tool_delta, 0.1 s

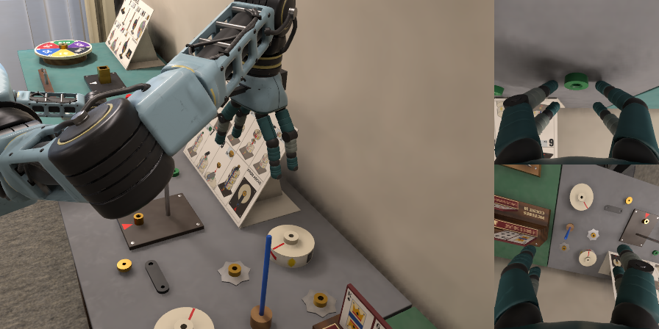R 30 363 623, 0 100 0, -68 0 74, 112, tips 19 -66 131, 19 66 131, -19 66 131, -19 -66 131. L -286 740 1272, 60 74 31, -46 0 89, 52, tips 19 34 131, 19 -34 131, -19 -34 131, -19 34 131. Base. Camera 768, 3 53 85, 100 -5 0

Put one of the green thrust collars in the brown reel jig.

R500500500 L501500501500500500501t500500500i500500500m500500500r500500500 B500500500
